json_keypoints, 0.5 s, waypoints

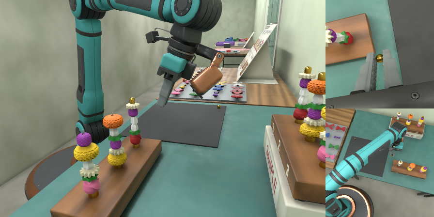R 496 -441 136, -37 6 -93, 16 99 0, 12. Camera 582 -982 301, -15 93 -32, 99 15 -4
{"arm": {"points": [540.2, -448.9, 247.9, 493.8, -456.9, 136.4, 498.9, -425.7, 136.5]}}

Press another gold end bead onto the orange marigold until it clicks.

{"arm": {"points": [501.2, -567.4, 299.7, 454.6, -573.4, 188.4, 458.8, -547.4, 188.4]}}
